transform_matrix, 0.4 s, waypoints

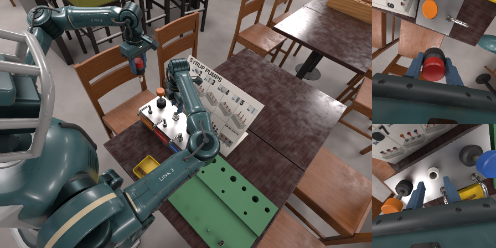R 519 -3 191, 0 0 -100, -26 -97 0, 40. L 480 183 304, 0 0 -100, -100 -10 0, 44. Base. Camera 122 -376 850, 45 35 -82, 69 -72 7
right matrix: 0.966 -0.260 0.002 0.519 -0.260 -0.966 -0.001 -0.003 0.002 0.001 -1.000 0.191; gripper: 0.040
left matrix: 0.096 -0.995 -0.002 0.480 -0.995 -0.096 -0.004 0.183 0.003 0.002 -1.000 0.304; gripper: 0.044
base: 0.000 0.000 0.000

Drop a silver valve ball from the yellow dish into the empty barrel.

right matrix: 0.966 -0.260 0.000 0.488 -0.260 -0.966 -0.002 -0.069 0.001 0.002 -1.000 0.234
left gripper: 0.034
